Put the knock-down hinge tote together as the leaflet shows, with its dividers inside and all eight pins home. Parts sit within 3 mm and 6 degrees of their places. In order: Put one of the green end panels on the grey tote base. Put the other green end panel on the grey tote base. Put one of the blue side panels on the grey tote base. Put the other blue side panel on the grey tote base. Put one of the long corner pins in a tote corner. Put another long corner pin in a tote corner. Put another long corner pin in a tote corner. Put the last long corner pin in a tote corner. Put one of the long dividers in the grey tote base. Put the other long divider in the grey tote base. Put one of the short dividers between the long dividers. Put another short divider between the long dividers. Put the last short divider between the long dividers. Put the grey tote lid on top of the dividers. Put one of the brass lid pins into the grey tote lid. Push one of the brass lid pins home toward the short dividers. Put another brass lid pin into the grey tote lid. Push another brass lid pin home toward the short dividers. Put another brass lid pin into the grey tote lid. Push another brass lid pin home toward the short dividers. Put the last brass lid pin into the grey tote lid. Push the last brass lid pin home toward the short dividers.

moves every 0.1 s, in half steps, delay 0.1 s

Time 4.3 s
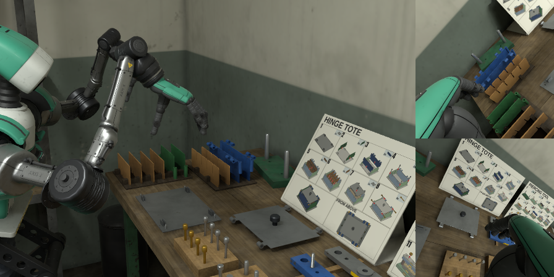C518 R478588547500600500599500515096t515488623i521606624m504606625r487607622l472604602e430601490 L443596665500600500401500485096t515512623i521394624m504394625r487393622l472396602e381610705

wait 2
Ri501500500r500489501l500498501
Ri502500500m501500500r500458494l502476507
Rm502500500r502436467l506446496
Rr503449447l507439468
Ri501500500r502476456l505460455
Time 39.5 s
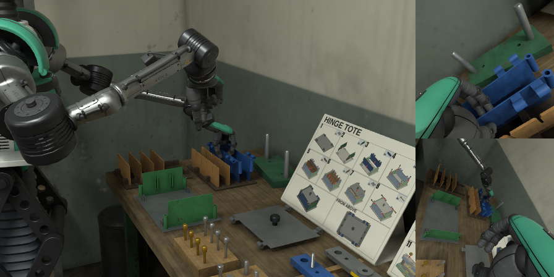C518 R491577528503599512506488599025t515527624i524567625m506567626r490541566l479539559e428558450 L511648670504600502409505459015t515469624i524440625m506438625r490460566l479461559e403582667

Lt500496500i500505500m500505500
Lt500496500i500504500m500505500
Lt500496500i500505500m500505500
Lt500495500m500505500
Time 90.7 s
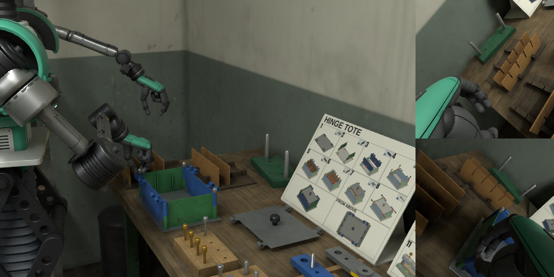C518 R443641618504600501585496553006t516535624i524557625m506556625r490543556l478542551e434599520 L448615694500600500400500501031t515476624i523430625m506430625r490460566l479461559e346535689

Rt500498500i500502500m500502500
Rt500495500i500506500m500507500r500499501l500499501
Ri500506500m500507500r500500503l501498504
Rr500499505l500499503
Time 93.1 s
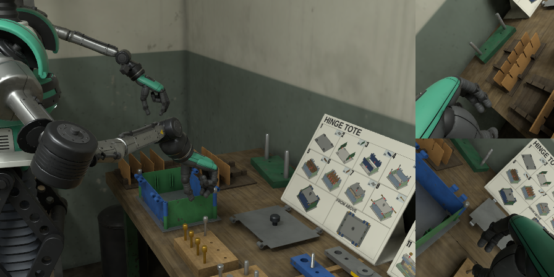C518 R491634550501600500578499562026t515526624i523568625m506567625r490541566l478539560e433573460 L448615694500600500400500501031t515476624i523430625m506430625r490460566l479461559e346535689

R513536480
R504522493
hold
hold
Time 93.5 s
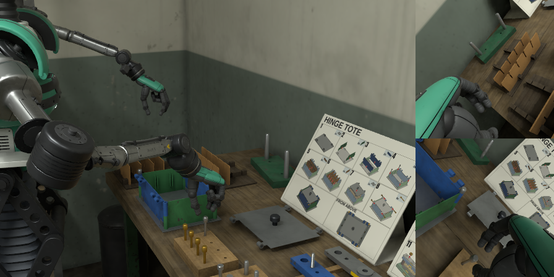C518 R494640545500600500577499564026t515526624i523568625m506567625r490541566l478539560e432573459 L448615694500600500400500501031t515476624i523430625m506430625r490460566l479461559e346535689

hold
hold
R501514502501500502500
R502526501
R501528502
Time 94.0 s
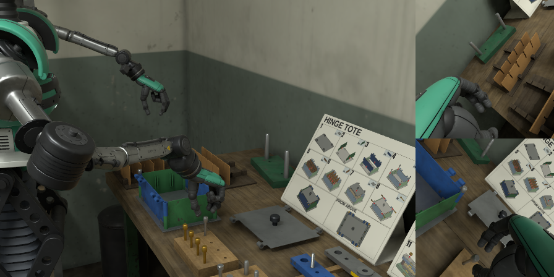C518 R494642546500600501577500564026t515526624i523568625m506567625r490541566l478539560e432573459 L448615694500600500400500501031t515476624i523430625m506430625r490460566l479461559e346535689

R500524500t500501500i500498500m500498500
R499514498t500503500i500496500m500496500
R501506498
Ri500496500m500496500
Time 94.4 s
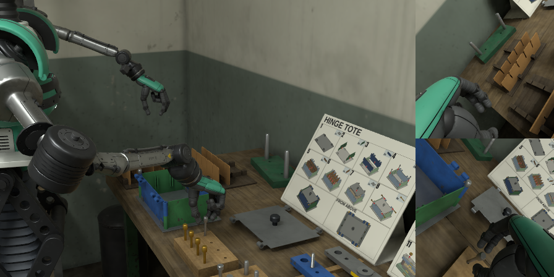C518 R494646546500600501577500564022t515528624i523565625m506565625r490541566l478539560e432575461 L448615694500600500400500501031t515476624i523430625m506430625r490460566l479461559e346535689

Rt500502500i500496500m500497500
Rt500502500i500496500m500496500
Rt500503500i500496500m500496500
Ri500496500m500496500
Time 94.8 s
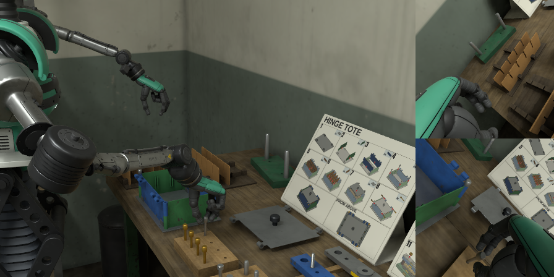C518 R494646546500600501577500564015t515530624i523560625m506560625r490541566l478539560e432575461 L448615694500600500400500501031t515476624i523430625m506430625r490460566l479461559e346535689

Rt500503500i500496500m500496500
Ri500496500m500496500
Rt500503500i500496500m500496500
Rt500498500i500495500m500495500
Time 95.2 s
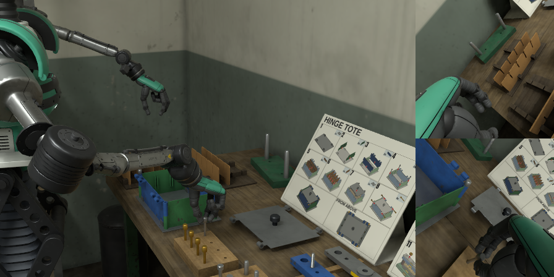C518 R494646546500600501577500564008t515533624i523556625m506556625r490541566l478539560e432575461 L448615694500600500400500501031t515476624i523430625m506430625r490460566l479461559e346535689

Rt500499500i500499500m500499500
Rt501506499i500498499m500499499r500500499l501500499
Rt501514497i499498498m500498498r500500497l501500497
R498498501t501516495i499495497m499495497
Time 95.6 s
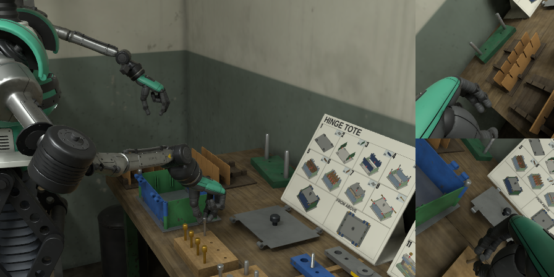C518 R494646546500600501577500564007t515533624i524554625m506554625r490540566l479539559e432575461 L448615694500600500400500501031t515476624i523430625m506430625r490460566l479461559e346535689

R500490500t501513496i498494497r500500497l501500497
R500476500i498492497m499492496r500500497l501500497
R500458500m500493497
R500444500r500500497l500500498
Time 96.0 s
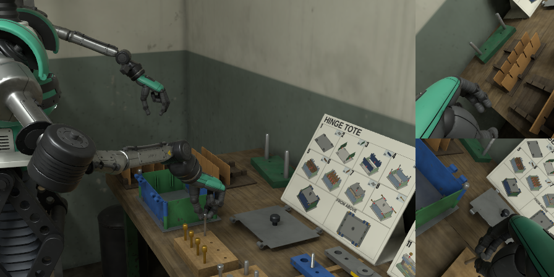C518 R494643546500600501577500564004t515536624i523555625m506554625r490540562l479539555e432574460 L448615694500600500400500501031t515476624i523430625m506430625r490460566l479461559e346535689

R500446500r500500497l500500498
R500456500
R499474498r500501497l500501498
hold
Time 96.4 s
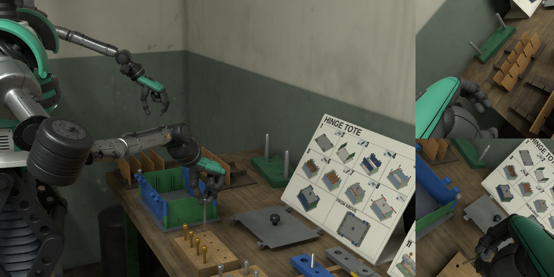C518 R494633546500600501577500564004t515535624i524555625m506554625r490540559l479539553e432571458 L448615694500600500400500501031t515476624i523430625m506430625r490460566l479461559e346535689

hold
hold
R500472500r500501499l500501499
R497444503500498500500
R479438516500490500500
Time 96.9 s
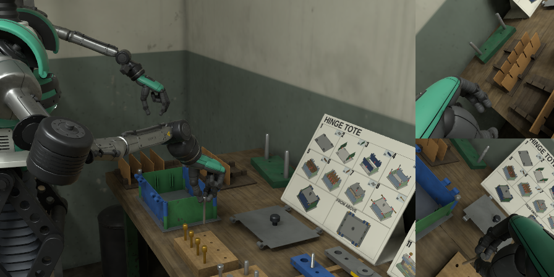C518 R494630546500600501577500563004t515535624i524555625m506554625r490541557l479540552e432570458 L448615694500600500400500501031t515476624i523430625m506430625r490460566l479461559e346535689

R458450530500478500500r499501499l500501500
R445470541499470498500
R436490548499466498500
R433500553500462500500
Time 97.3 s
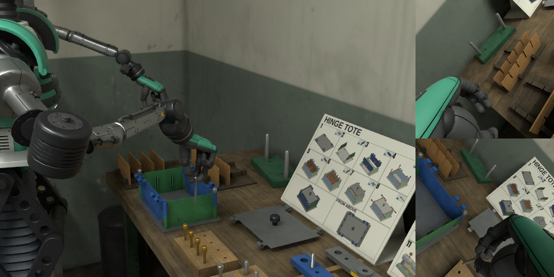C518 R487620551501600500568499574004t515535624i524555625m506554625r490542556l478542551e433567457 L448615694500600500400500501031t515476624i523430625m506430625r490460566l479461559e346535689

R435502552500462500500e514504513
R438502547502466499500
R443504542502470499500
R460516529500478500500
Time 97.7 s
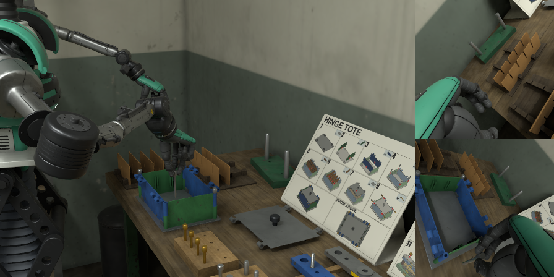C518 R473620562502600501546498589004t515535624i524555625m506554625r490542556l478542551e435568460 L448615694500600500400500501031t515476624i523430625m506430625r490460566l479461559e346535689

R477522516500486500500
R491516506
hold
hold
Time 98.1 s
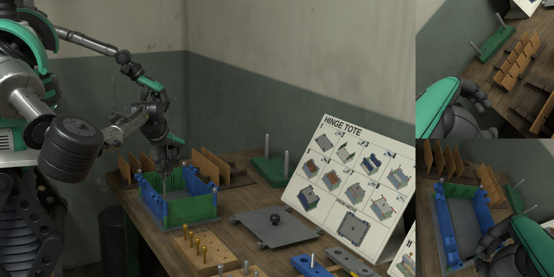C518 R467624566502600501535498594004t515535624i524555625m506554625r490542556l478542551e436571462 L448615694500600500400500501031t515476624i523430625m506430625r490460566l479461559e346535689

hold
R502502499
R501506498
R501508498
R501508498
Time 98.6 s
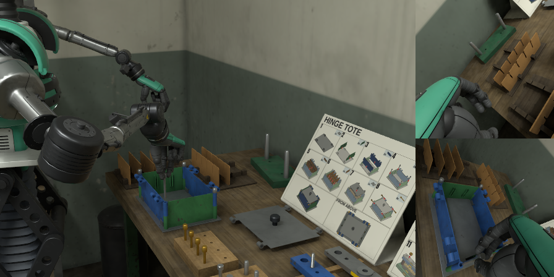C518 R467624566502600501535498594004t515535624i524555625m506554625r490542556l478542551e436571462 L448615694500600500400500501031t515476624i523430625m506430625r490460566l479461559e346535689

R500506500
R500504500
R500504500
R500504500
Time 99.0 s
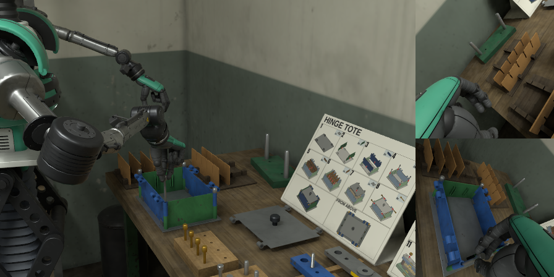C518 R467626566502600501535498594004t515535624i524555625m506554625r490542556l478542551e435571462 L448615694500600500400500501031t515476624i523430625m506430625r490460566l479461559e346535689

R498504501
R498504501
R500502500
hold
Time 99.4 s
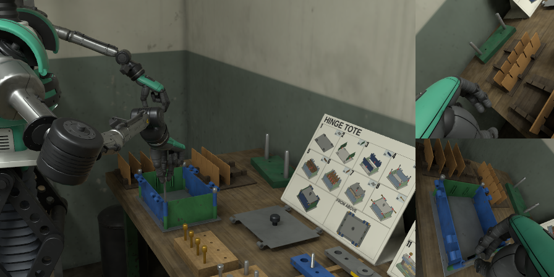C518 R467627566502600501535498594004t515535624i524555625m506554625r490542556l478542551e435572462 L448615694500600500400500501031t515476624i523430625m506430625r490460566l479461559e346535689

hold
R500512500
R500526500
R500534500t500512496r500501500
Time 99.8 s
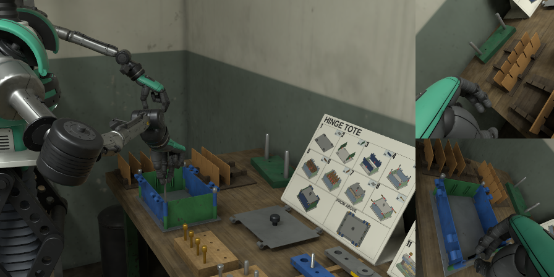C518 R467629566501600501535498594004t515535624i524555625m506554625r490542556l478542551e435572462 L448615694500600500400500501031t515476624i523430625m506430625r490460566l479461559e346535689

R499536498
R499536498
R500534500
R500532500
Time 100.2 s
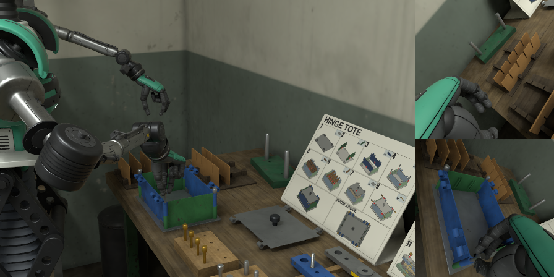C518 R467636566501600501535498594004t515535624i524555625m506554625r490543556l478542551e434575463 L448615694500600500400500501031t515476624i523430625m506430625r490460566l479461559e346535689

R500526500t500509497i499494498m500495498
R500516500t500503499i500498499m500498499
Rt500499500i500501500m500501500
R499502498t500499500i500502500
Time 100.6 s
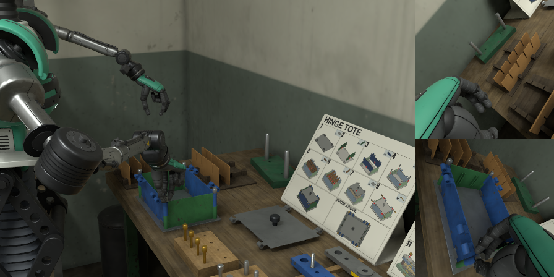C518 R467641566501600501535498594005t515534624i524555625m506554625r490543556l478542551e434577464 L448615694500600500400500501031t515476624i523430625m506430625r490460566l479461559e346535689

Rt500498500i499502500m500502500
Rt500498500i500502500m500503500
Rt500494500i500507500m500508500r500499501l500499501
Ri500507500m500508500r500500503l500500503
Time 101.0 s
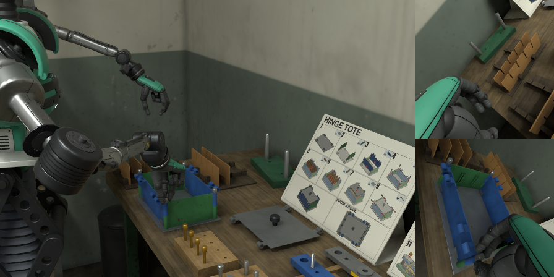C518 R467641566502600501535498594011t515532624i524558625m506557625r490543556l478542551e434577464 L448615694500600500400500501031t515476624i523430625m506430625r490460566l479461559e346535689

Rt500497500r500498506l501498505
R500494500t500501500r500499503l500499503 L503500497t500498500i500502500m501502500
R499470498t500501500r500497504l501498505 L521506484500494500500t501495499m500502499
R506446492500502500500t500498500i500504500m500504500r500499505 L541516469499488498500t500498500m500502500
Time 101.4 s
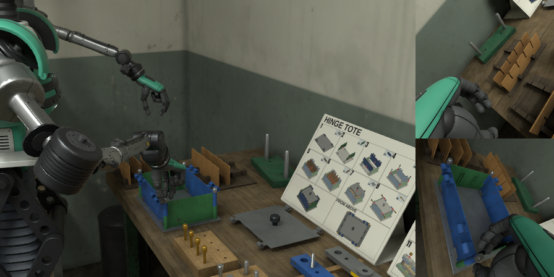C518 R467640566502600501535498594021t515529624i524564625m506564625r490541561l478540555e434577464 L448615693500600500400500501029t515475624i523431625m506431625r490460566l479461559e346535689

R526436475501510502500t500495500i500506500m500506500l501499503 L561524455501484498500t500495499i500502499m500502499
R549438452501516502500m500505500r500500502l500500502 L573528448501480498500t501490498i500505499m500505499r500500497l500499498
R566448435499520502500r500500501 L579528444501478498500t500501500i500500501m500500501r499500500l500500501
R573458429499520502500 L579528444501478496500i500499501m500499501r500500501l500500501
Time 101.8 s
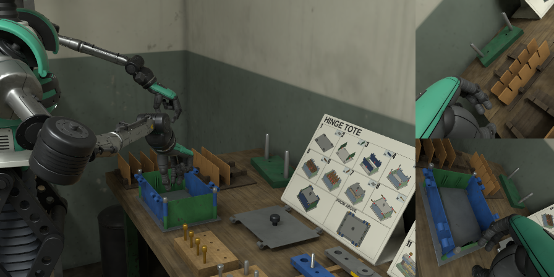C518 R474627559501600501543498590030t515524624i524570625m506570625r490540566l478539559e433571459 L462621683501600500401501488018t516468623i523435624m506435624r490460565l479461558e355545691

R576464426501522502500 L580526442501478496500e578568490
R575466425500522500500 L580528444501478498500
R572466427500522500500 L580530444503478497500
R566470435498520501500 L577538445503480497500
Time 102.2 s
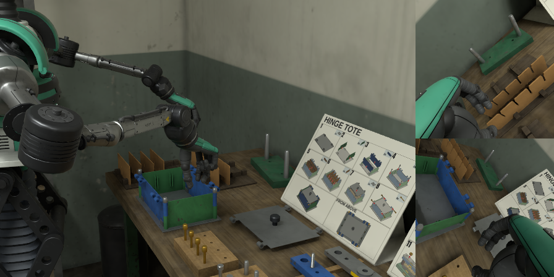C518 R490620543500600501557499582031t515524624i524570625m506570625r490540566l478539560e430563454 L479627672503600501404503472026t515473624i523433626m506433625r490460566l478461559e371560689

R551476451498516501500 L562548453501482498500
R533484467500510500500 L546558463501484498500
R516490483 L527554478501490498500
R503496495500502500500 L512540489501494498500
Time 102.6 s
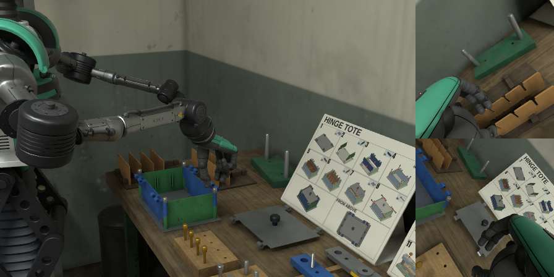C518 R500615533500600501565499576031t515524624i524570625m506570625r490540566l478539560e429560452 L492637662504600502408504460026t515473624i523433626m506433625r490460566l478461559e386573681

L501522498
hold
L500500500
R500500500
L501502498
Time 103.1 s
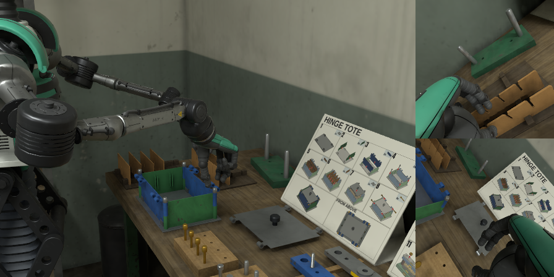C518 R500615533500600501565500576031t515524624i524570625m506570625r490540566l478539560e429560452 L493641662505600502409505459026t515473624i523433626m506433625r490460566l478461559e388576679

L502520499
L502538499501502502500
L500542500
L501534502500500500500t500498501i500503500m500503500
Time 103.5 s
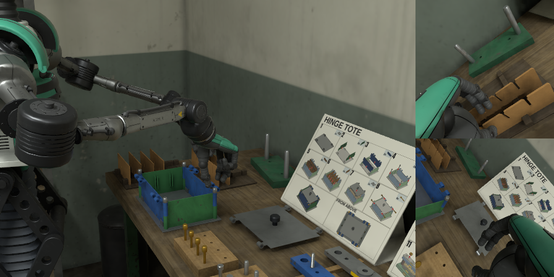C518 R500615533500600501565500576031t515524624i524570625m506570625r490540566l478539560e429560452 L493645662504600503409505459026t515473624i523433626m506433625r490460566l478461559e389578678

L500520500t500492501i500505500m500505500
L500508500t500495500i500506500m500505500
L500504500t500494500i500506500m500505500
Lt500498499i500501499m500501499
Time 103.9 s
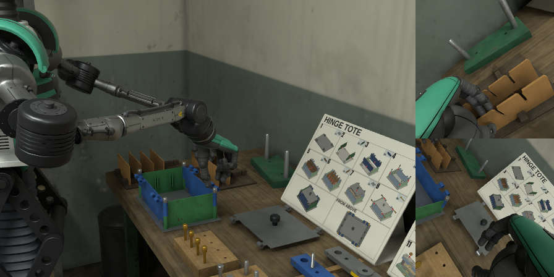C518 R500615533500600501565500576031t515524624i524570625m506570625r490540566l478539560e429560452 L493650662504600503409505459016t515468625i523437626m506437625r490460566l478461559e390580676

Lt500493498i500502499m500502499r500500499l500500499
Lt500498500i500503500m500502500r499500500l501500500
Lt500497501m500504501
Li500504501m500504501
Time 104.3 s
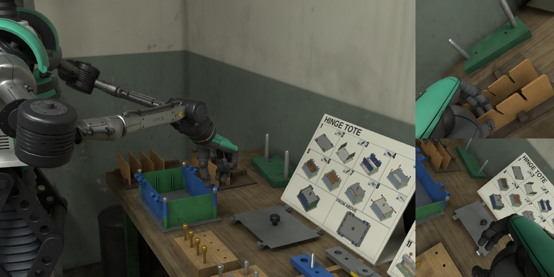C518 R500615533500600501565500576031t515524624i524570625m506570625r490540566l478539560e429560452 L493650662504600503409505459008t515463624i524441625m506440625r490460566l479461559e390580676

Lt500496500i500505500m500505500
Lt500494500i500506500m500506500r501500500
Lt500498499i500502499m500501499
Lt501492497i499504498m500503498r500500499l500500499
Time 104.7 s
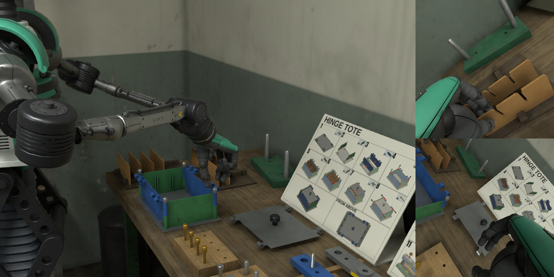C518 R500615533500600501565500576031t515524624i524570625m506570625r490540566l478539560e429560452 L493650662504600503409505459001t515461625i524446626m506446626r490460566l479461559e390580676

Lt502485494i498506497m500505496r500500497l500500498
Lt502482493i498508497m499507496l501500497
Lr500500497
Lm499507497r500500497l501499497
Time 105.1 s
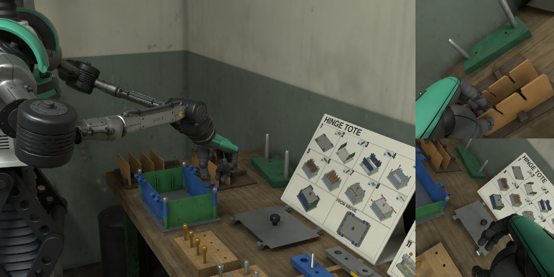C518 R500615533500600501565500576031t515524624i524570625m506570625r490540566l478539560e429560452 L493650662504600503409505459000t515459624i523446625m506446625r490460564l479461558e390580676

Lt502484494r500500497
L500494500i498509497r500500497l500500498
L500472500r500500497l500500498e499484511
L500444500e496474518
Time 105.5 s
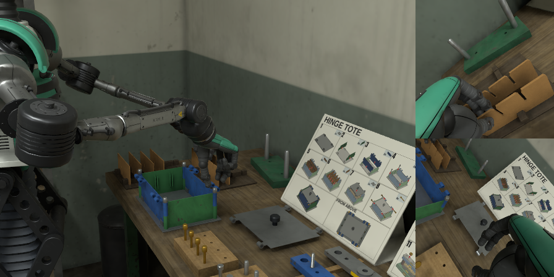C518 R500615533500600501565500576031t515524624i524570625m506570625r490540566l478539560e429560452 L493650662504600503409505459000t515459624i523446626m506446625r490460561l479460555e390580676

L501416502e495468520
L499402496r500499498l500499498e495466520
L495404483500502500500
L488420464500504500500
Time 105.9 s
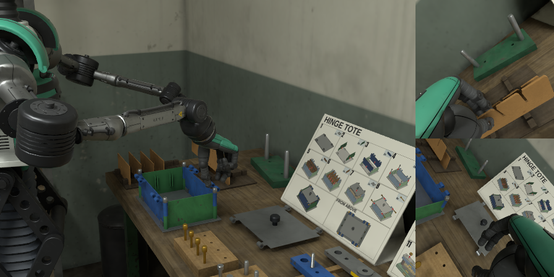C518 R500615533500600501565500576031t515524624i524570625m506570625r490540566l478539560e429560452 L493634662505600503409505459000t515459624i523447626m506446625r490460558l479460553e389574680

L481452435500508500500r499499499l500499499
L476484409500510500500
L473500397500510500500
L473500397500512500500i498508496r500498499l500499500e519516485
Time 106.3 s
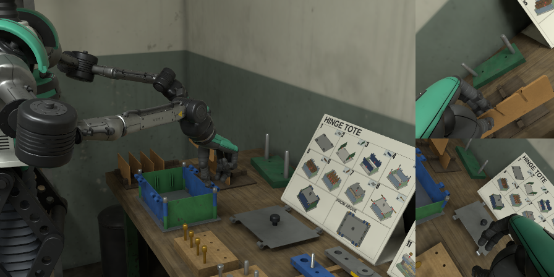C518 R500615533500600501565500576031t515524624i524570625m506570625r490540566l478539560e429560452 L489623649505600503407506464000t515459624i523447626m506446625r490459557l478459551e389572681

L473500397500512500500e522516482
L473500397499512498500e525520477
L473500397499510498500
L474502399500510500500
